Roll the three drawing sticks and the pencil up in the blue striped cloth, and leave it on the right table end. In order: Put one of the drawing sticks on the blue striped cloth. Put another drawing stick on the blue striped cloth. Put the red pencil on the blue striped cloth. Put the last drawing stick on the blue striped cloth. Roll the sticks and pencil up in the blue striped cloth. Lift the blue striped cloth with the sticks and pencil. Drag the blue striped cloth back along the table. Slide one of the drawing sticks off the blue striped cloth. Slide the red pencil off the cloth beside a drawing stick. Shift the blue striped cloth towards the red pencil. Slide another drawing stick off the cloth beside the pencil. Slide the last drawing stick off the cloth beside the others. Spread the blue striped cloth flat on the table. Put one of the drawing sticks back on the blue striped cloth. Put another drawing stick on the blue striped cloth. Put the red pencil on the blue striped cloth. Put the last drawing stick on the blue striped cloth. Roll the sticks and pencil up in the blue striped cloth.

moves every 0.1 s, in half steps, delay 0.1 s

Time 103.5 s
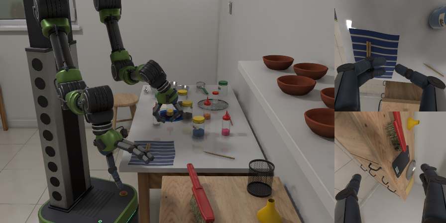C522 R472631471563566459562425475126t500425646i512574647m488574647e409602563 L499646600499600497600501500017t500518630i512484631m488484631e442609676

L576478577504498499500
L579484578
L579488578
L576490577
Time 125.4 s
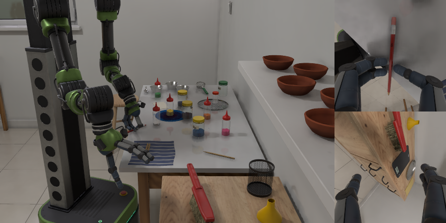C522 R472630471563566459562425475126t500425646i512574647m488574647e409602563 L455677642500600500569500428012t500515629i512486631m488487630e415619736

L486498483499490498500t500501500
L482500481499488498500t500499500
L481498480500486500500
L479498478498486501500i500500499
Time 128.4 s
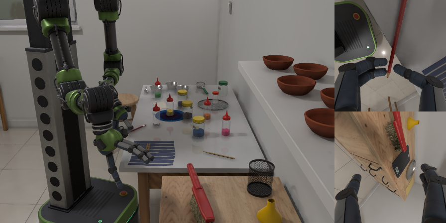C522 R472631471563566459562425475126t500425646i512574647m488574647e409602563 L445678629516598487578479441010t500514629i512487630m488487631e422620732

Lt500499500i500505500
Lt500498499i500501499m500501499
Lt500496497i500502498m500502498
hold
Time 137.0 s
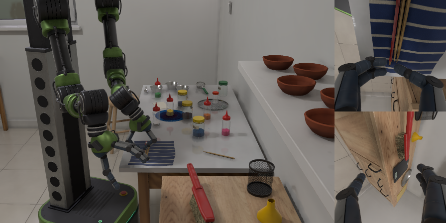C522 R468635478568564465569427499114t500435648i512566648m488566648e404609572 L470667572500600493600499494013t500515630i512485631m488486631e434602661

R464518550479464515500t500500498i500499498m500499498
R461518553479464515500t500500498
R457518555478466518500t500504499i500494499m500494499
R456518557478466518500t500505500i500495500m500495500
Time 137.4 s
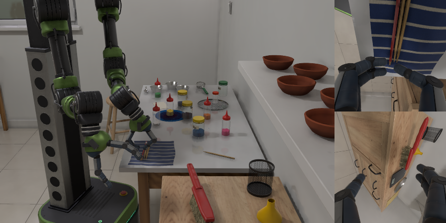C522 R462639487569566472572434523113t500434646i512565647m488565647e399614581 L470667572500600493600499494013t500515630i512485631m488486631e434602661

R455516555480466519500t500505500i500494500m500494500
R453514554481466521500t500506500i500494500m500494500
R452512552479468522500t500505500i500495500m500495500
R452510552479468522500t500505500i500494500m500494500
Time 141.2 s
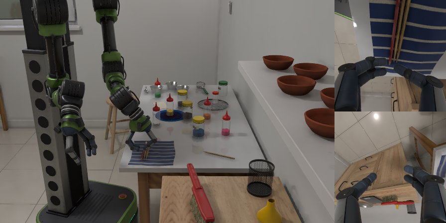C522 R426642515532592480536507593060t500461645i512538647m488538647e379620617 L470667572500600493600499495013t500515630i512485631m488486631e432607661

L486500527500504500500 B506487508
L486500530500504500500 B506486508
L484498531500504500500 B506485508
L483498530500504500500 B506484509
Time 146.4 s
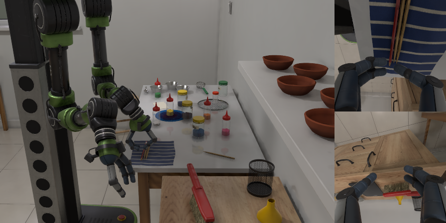C522 R467642470536592488516507599060t500461645i512538647m488538647e398620559 L470667573500600494600499494013t500515630i512485631m488486631e420621657

L490498519500504500500 B504490505
L490500519 B504491505
L488500517 B504491505
L490500516500502500500 B503492505
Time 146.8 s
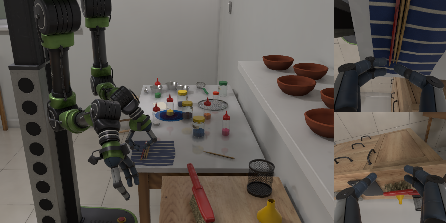C522 R470642467536592488514507599060t500461645i512538647m488538647e400620554 L470667573500600494600499494013t500515630i512485631m488486631e419621656

L491498515 B503492504
L491498515500502500500 B503493504
L491498515 B503494504
L495500512500502500500 B502495503
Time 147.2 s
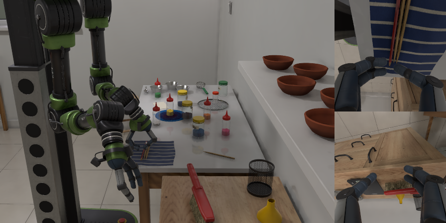C522 R473642465536592489513507599060t500461645i512538647m488538647e402620551 L470667573500600494600500495013t500515630i512485631m488486631e418621656

L493500511 B502495502
L495500509 B502496502
L494500508 B501497502
L497500505499502498500 B501498502
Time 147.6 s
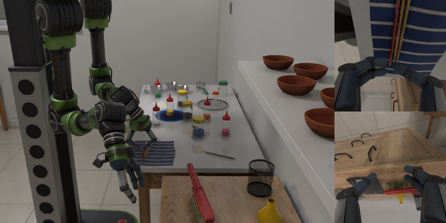C522 R474642463536592489512507599060t500461645i512538647m488538647e403620549 L470667573500600494600500494013t500515630i512485631m488486631e417621656

L497498505 B501498501
hold
hold
hold
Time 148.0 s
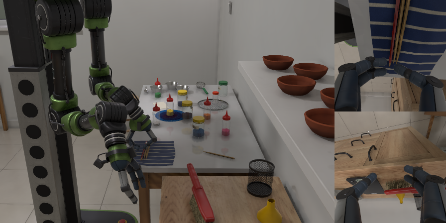C522 R475642463536592489512507599060t500461645i512538647m488538647e403620548 L470667573501600493600499494013t500515630i512485631m488486631e417621656

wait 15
L504498502500498500500
L511498501500494500500
L523498502500490500500
L531498500500486500500m500499500
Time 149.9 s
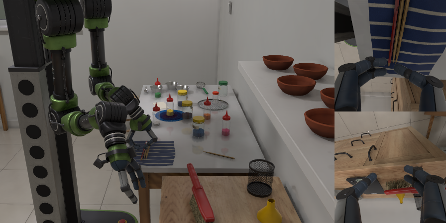C522 R475642463536592489512507599060t500461645i512538647m488538647e403620548 L471667574501600493600499495013t500515630i512485631m488486631e417621656

L542498501503482500500
L552498504503478500500t500501500i500499500
L562496503503472500500
L571496504503468500500m500499500
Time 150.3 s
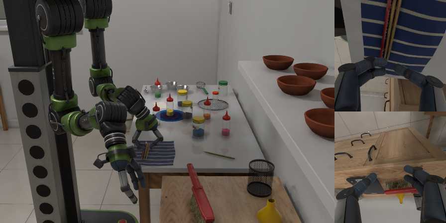C522 R475642463536592489512507599060t500461645i512538647m488538647e403620548 L478666574501600494600499505013t500516630i512485631m488485631e419621651

L578494504503464500500
L582492505503462500500
L585490506503462500500
L588490506503462500500t500501500i500499500m500499500
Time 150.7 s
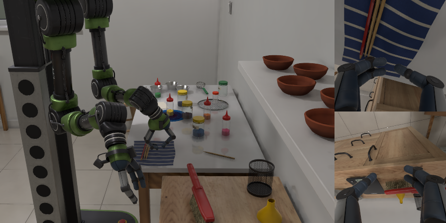C522 R475642463536592489512507599060t500461645i512538647m488538647e403620548 L491666574501600496597500526015t500516630i512485631m488485631e425621642

L588490506504462502500
L588490506504462502500
L585492506503462500500t500501499
L585494506504462499500
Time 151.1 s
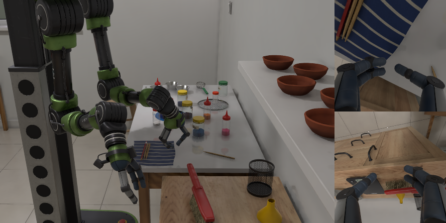C522 R475642463536592489512507599060t500461645i512538647m488538647e403620548 L507664575500600498588501547016t500517630i512484631m488484631e434619632

L588498506503462500500
L592502505503464500500
L593508504502466499500
L594512501502466499500
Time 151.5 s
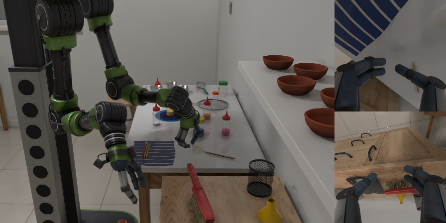C522 R475642463536592489512507599060t500461645i512538647m488538647e403620548 L523664576500600500575500566017t500518629i512484631m488484631e447614623

L592516502499468498500
L591518503499468498500
L582518505499472498500
L571516504502476499500
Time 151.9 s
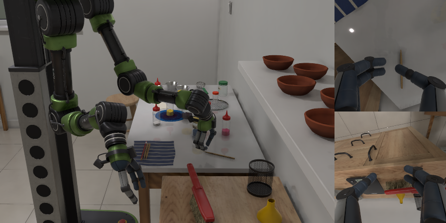C522 R475642463536592489512507599060t500461645i512538647m488538647e403620548 L539667576500600500560500580017t500518629i512484631m488484631e461606615

L555512504500480497500
L543506506499484498500
L531502503499488498500
L523500502500492500500
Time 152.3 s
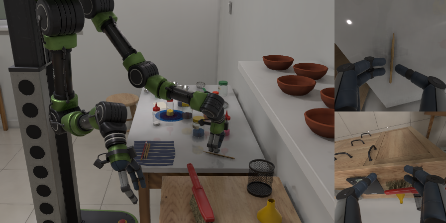C522 R475642463536593489512507599060t500461645i512538647m488538647e403620548 L550670577500600500549500587017t500518629i512484631m488484631e473596610

L511500501
hold
hold
hold
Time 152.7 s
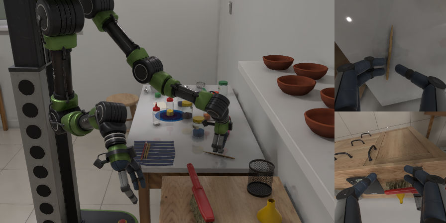C522 R475642463536592489512507599060t500461645i512538647m488538647e403620548 L554670576500600501546500589017t500518629i512484631m488484631e477591608

Li500501499m500501499
L496502501t500498499i500502499m500502499
L496508501t500498501i500501500m500501500
L494510499t500499499i500501499m500502499
L494510499t500497499i500503499m500503499
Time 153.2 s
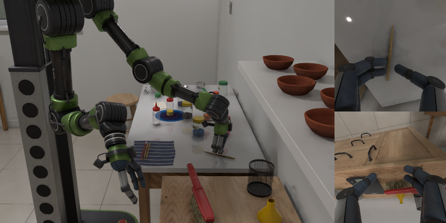C522 R475642463536592489512507599060t500461645i512538647m488538647e403620548 L553671576500600501546499589014t500516629i512485631m488485631e477591608

L494510499t500499500i500501500m500500501
L494512499t500500501i500500501m500499501
L497512500
L498510501m500499500
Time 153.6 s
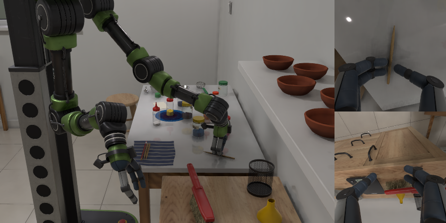C522 R475642463536592489512507599060t500461645i512538647m488538647e403620548 L553674576500600501546499589013t500516629i512486630m488486631e478590607

L498510501i500499500
L497508503
L497508503
L497506503
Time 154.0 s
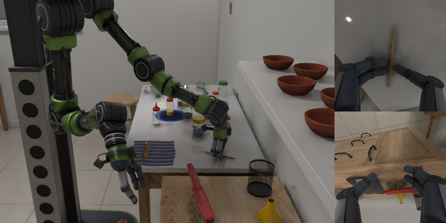C522 R475642463536592489512507599060t500461645i512538647m488538647e403620548 L553676576500600501546499589014t500516629i512485631m488485631e479589606

L498506501
L498506501
L498506501
L496508501
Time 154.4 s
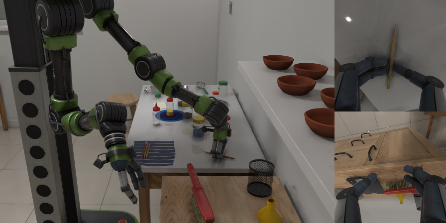C522 R475642463536592489512507599060t500461645i512538647m488538647e403620548 L553677576500600501546499589013t500516629i512485631m488485631e480587606

L497498503
Lt500501501
hold
Lt500501501
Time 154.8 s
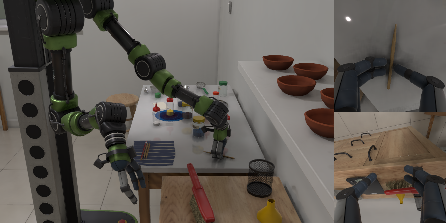C522 R475642463536593489512507599060t500461645i512538647m488538647e403620548 L553677576500600501546499589013t500516629i512485631m488485631e480587606

L497498503
hold
Lt500496501i500505500m500505500
Lt500495500
Lt500495500i500505500m500505500
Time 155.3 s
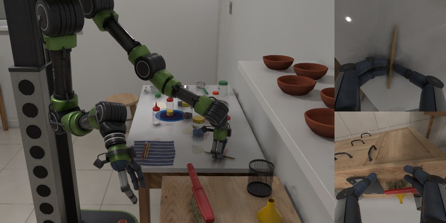C522 R475642463536592489512507599060t500461645i512538647m488538647e403620548 L553677576500600501546499589010t500514630i512487631m488487631e480587606

Lt500495500i500505500m500505500
Lt500495500i500505500m500505500
Lt500495500i500505500m500505500
L497500503t500499499i500501499m500501499
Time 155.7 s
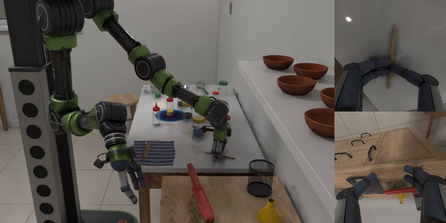C522 R475642463536592489512507599060t500461645i512538647m488538647e403620548 L553677576500600501546499589000t500509630i512492631m488491632e480587606

L497502503i500501498m500501498
hold
hold
hold
hold
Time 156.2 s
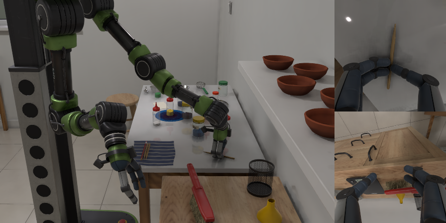C522 R475642463536592489512507599060t500461645i512538647m488538647e403620548 L553677576500600501546499589001t500509629i512491630m488491630e480587606

hold
L496500501499502498500
L493500501499504498500
L492502499500508500500
L490500498500512500500
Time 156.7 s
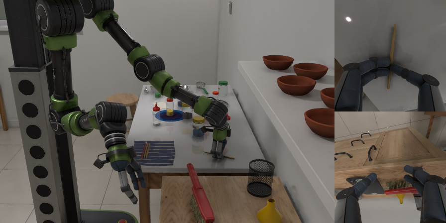C522 R475642463536592489512507599060t500461645i512538647m488538647e403620548 L552677575501600500547500588001t500509629i512492630m488492630e479588606

L489500496500516500500
L486502496500520500500
L485502494500522500500
L482502494500522500500
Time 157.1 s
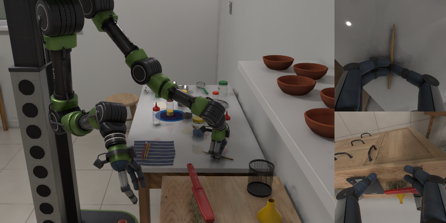C522 R475642463536592489512507599060t500461645i512538647m488538647e403620548 L551677574500600501556499583000t500509629i512492630m488492630e476592608

L482502494500522500500
L484502493500524500500
L485502494499524498500
L485502494497522500500
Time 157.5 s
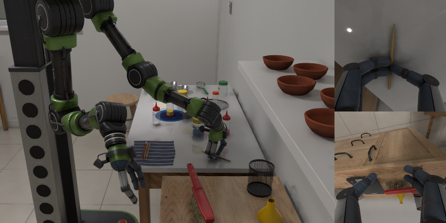C522 R475642463536592489512507599060t500461645i512538647m488538647e403620548 L549677573500600501566499575000t500509629i512492630m488492630e471597609

L482502494498522501500
L482502494500522500500
L484502493500524500500
L484502493500524500500
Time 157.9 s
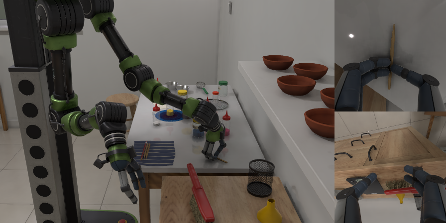C522 R475642463536592489512507599060t500461645i512538647m488538647e403620548 L546677572501600500576499565000t500509629i512492630m488492630e467601612

L484502493500522500500
L484502493500522500500
L485502494499522498500
L485502494498522501500
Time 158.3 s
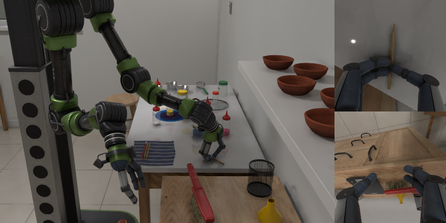C522 R475642463536592489512507599060t500461645i512538647m488538647e403620548 L544677570501600500584499555000t500509629i512492630m488492630e463604613

L485502491498522501500i500501500
L485502491500522500500
L485502491499524498500
L485502491499524498500
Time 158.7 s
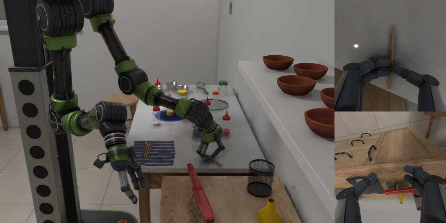C522 R475642463536592489512507599060t500461645i512538647m488538647e403620548 L542677569501600500590500543000t500509629i512492630m488492630e461606615

L484502490500524500500
L486502489500522500500
L486502489500522500500
L487502490500522500500
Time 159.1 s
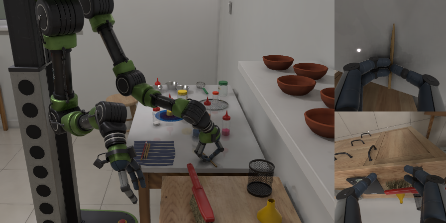C522 R475642463536592489512507599060t500461645i512538647m488538647e403620548 L540677567501600500595499530000t500509628i512492630m488492630e458608617

L485502491500522500500
L485502491500524500500
L485502491500524500500
L487502490498522501500
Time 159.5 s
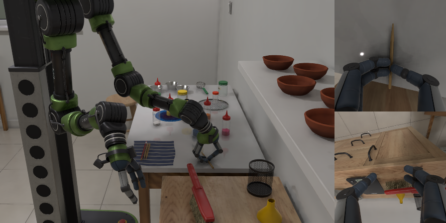C522 R475642463536592489512507599060t500461645i512538647m488538647e403620548 L538677565501600500599499517000t500509628i512492630m488492630e456609618

L486502489498522501500
L487502485500522500500
L489502480500520500500
L491502476500516500500
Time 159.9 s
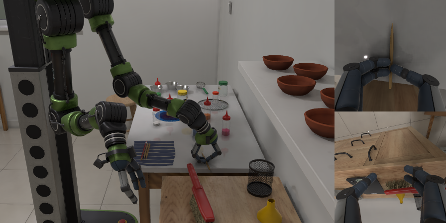C522 R475642463536592489512507599060t500461645i512538647m488538647e403620548 L536677563501600500600499504000t500509628i512491630m488492630e454610619

L492502478498512501500
L495500481500508500500
L495500488
L498500494499502498500
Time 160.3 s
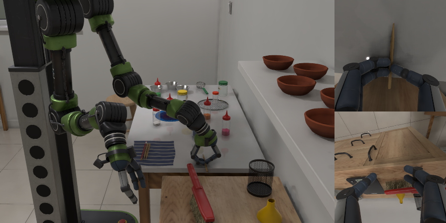C522 R475642463536592489512507599060t500461645i512538647m488538647e403620548 L535677560500600500600500498000t500509628i512491630m488492630e454610618

hold
hold
hold
L499502498
L498502494
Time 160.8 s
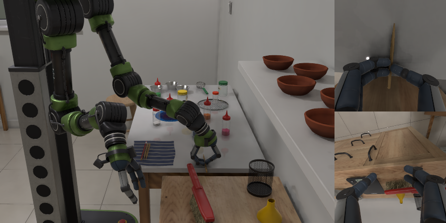C522 R475642463536592489512507599060t500461645i512538647m488538647e403620548 L535677559501600500600499497000t500509628i512492630m488492630e454610617

L498500491
L497500490
L498500491
hold
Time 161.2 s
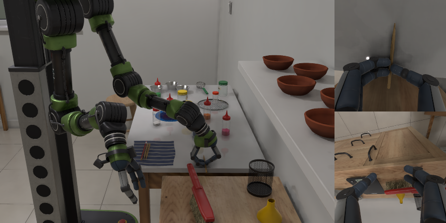C522 R475642463536592489512507599060t500461645i512538647m488538647e403620548 L535677557501600500600499497000t500509629i512492630m488492630e454609617

hold
hold
L498500501t500499500i500502499m500503498
Lm500502499
Li500501500m500501500
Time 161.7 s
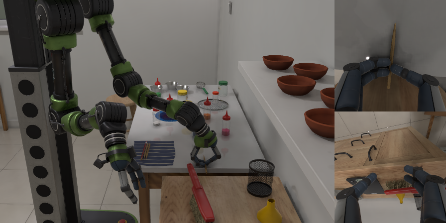C522 R475642463536592489512507599060t500461645i512538647m488538647e403620548 L535677557501600500600499497000t500509629i512492630m488492630e454609616

L497500500500502500500t500501500i500499500m500499500
Lt500502500i500497500m500497500
L497500497t500504500i500496500m500496500
L498500488t500505500i500495500m500495500
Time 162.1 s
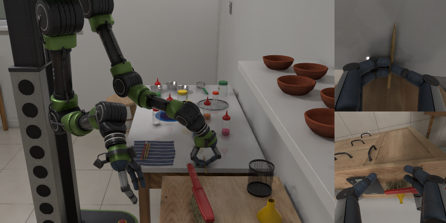C522 R475642463536592489512507599060t500461645i512538647m488538647e403620548 L535677557501600500600499496001t500510629i512491630m488491630e454609616

L496498480
L496496473t500504500
L496496470
L497496468t500501500i500499500
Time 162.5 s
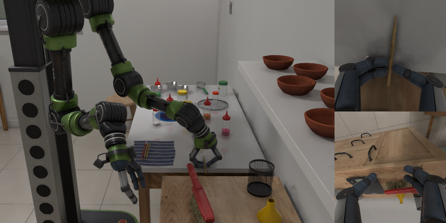C522 R475642463536592489512507599060t500461645i512538647m488538647e403620548 L535677554501600500600499496011t500514628i512486630m488487630e455608614

L499496467498500501500m500499500
L499498470t500500501
L498504476
L500506484500500500500
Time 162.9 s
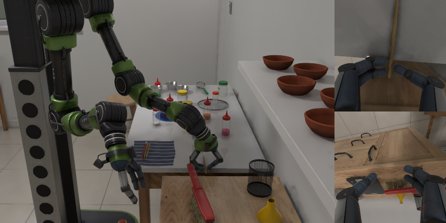C522 R475642463536592489512507599060t500461645i512538647m488538647e403620548 L535677548500600499600500496013t500516629i512486630m488486630e457605610

L499508493
L500504497
hold
L498500501
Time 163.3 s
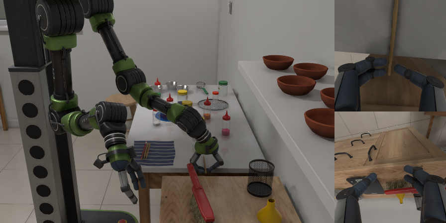C522 R475642463536592489512507599060t500461645i512538647m488538647e403620548 L535678546500600500600500496013t500516629i512486630m488486630e459603608

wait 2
Lt500495500i500505500m500504500
hold
Lt500495500m500504500
Lt500495500i500505500m500504500
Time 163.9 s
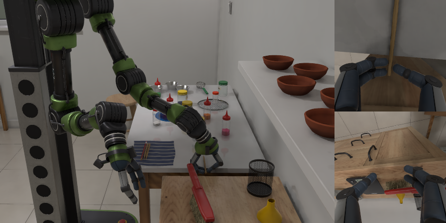C522 R475642463536592489512507599060t500461645i512538647m488538647e403620548 L535679546500600500600500496007t500513629i512489630m488488630e459603607

Lt500499500i500501500m500500501
Lt500498498i500501499m500501499
Lt500497497i500502498m500502498
hold
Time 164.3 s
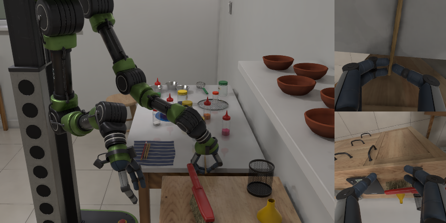C522 R475642463536592489512507599060t500461645i512538647m488538647e403620548 L535679546500600500600500496005t500511630i512490631m488489631e459603607

Li500503499m500503499
Lt500497499
hold
hold
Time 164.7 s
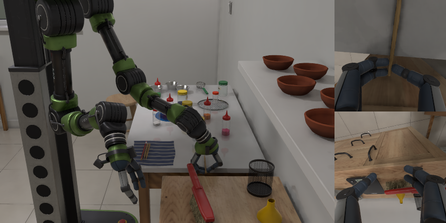C522 R475642463536592489512507599060t500461645i512538647m488538647e403620548 L535679546500600500600500496003t500510629i512490631m488489630e459603607

L498494501
L498488501
L498480501
L497472503
